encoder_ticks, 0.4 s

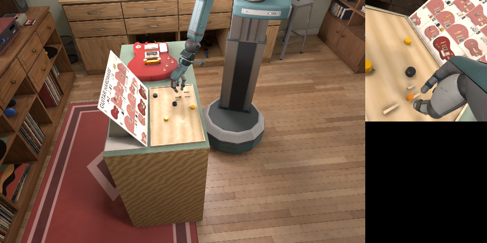R joints 33 65 93 -16 10, 578 -312 914, 6 8 -99, 76 -65 0, 7, tips 15 31 124, 15 62 125, 6 44 75. Torso joints 844. Base. Camera 1562 -25 1728, -67 -19 -72, -25 97 -2
2424,2789,3111,1868,2158,7,15,31,124,15,62,125,6,44,75,844,0,0,2048

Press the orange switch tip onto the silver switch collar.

2417,2806,3091,1870,2160,10,16,29,124,15,64,125,6,43,75,844,0,0,2048
